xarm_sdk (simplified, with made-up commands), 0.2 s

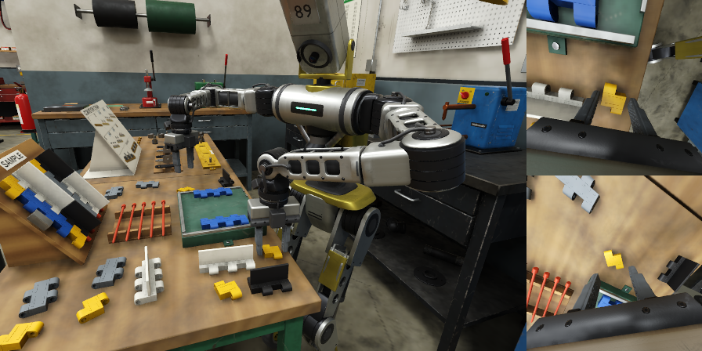R 331 -340 96, 0 0 -100, -95 -31 0, 51. L 356 125 19, 0 0 -100, -87 49 0, 51. Base. Camera 773 540 412, -64 -69 -34, -74 67 2
right.set_servo_cartesian([331.2, -340.3, 95.9, -179.8, 0.1, -71.9])
right.set_gripper_position(391)
left.set_servo_cartesian([356.1, 125.5, 19.1, 179.9, 0.0, -119.6])
left.set_gripper_position(394)
base.move(0.0, 0.0, 0.0)

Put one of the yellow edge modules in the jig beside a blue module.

right.set_servo_cartesian([331.4, -340.0, 96.0, -179.8, 0.1, -71.8])
left.set_servo_cartesian([356.1, 125.4, 19.3, 179.9, 0.0, -119.6])
left.set_gripper_position(216)
base.move(-0.1, 0.0, 0.0)
